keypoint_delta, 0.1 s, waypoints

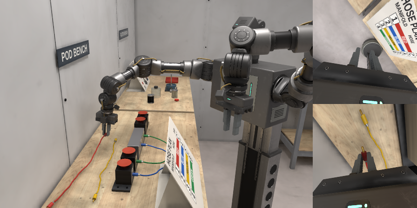R -277 639 1341, -10 99 2, 95 10 -28, 13. L 243 358 786, 0 100 0, -53 0 85, 28. Base. Camera 733, 0 33 94, 100 0 0

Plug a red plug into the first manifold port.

R493457500523503496498499504 L502501500497499500498499500 B500500501
